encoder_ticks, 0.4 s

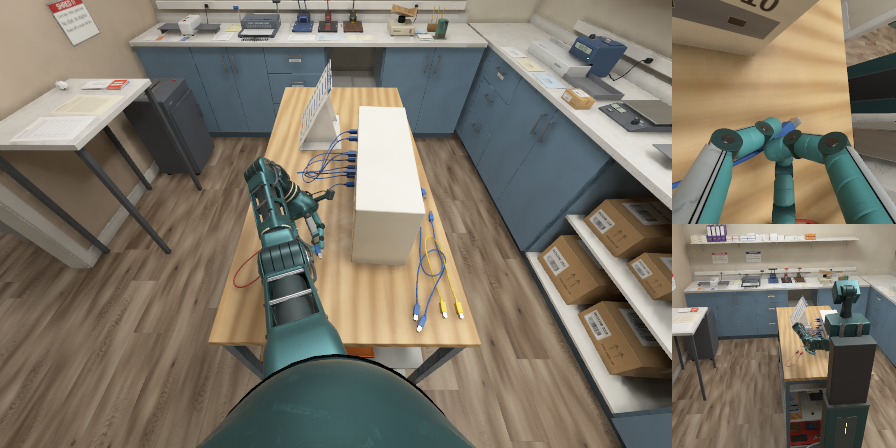R joints -19 54 48 -42 -108 -156, 531 53 67, -57 -38 -73, -76 57 31, 9, tips 0 -12 155, -9 -5 134, -14 8 153. Torso joints 677. Base. Head 0 50. Camera 107 0 667, 64 0 -77, 0 -100 0
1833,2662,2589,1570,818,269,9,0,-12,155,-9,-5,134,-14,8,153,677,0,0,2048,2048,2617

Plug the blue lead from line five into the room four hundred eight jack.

1800,2654,2634,1423,842,332,0,0,-1,151,-9,-5,134,3,-1,143,677,0,0,2048,2049,2617
